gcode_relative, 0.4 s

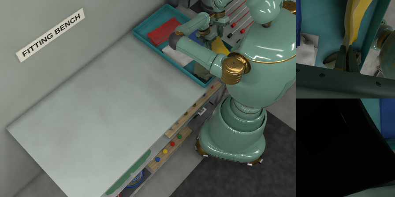R 389 -150 866, -41 18 -89, 91 -2 -42, 4. L 378 -27 851, -43 -2 -90, -90 3 43, 3. Base. Camera -146 1097 2330, 33 -37 -87, -74 -68 1

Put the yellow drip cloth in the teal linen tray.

T1 G91 G1 X17.9 Y1.1 Z-20.1 A0.0 B0.0 C-0.2 S6.7
T2 G91 G1 X17.4 Y-0.4 Z-18.1 A0.0 B-0.1 C0.4 S5.2
